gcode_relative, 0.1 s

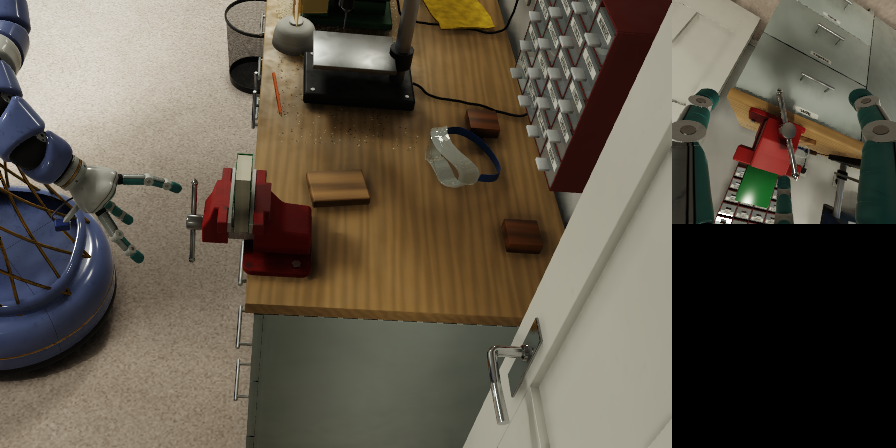R 496 -470 68, 74 1 -67, 5 100 7, 142, tips 0 -82 147, 71 41 147, -71 41 147. Camera 702 -1482 1161, 9 68 -72, 99 -2 11

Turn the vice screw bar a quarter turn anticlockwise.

G91 G1 X2.4 Y3.0 Z-3.1
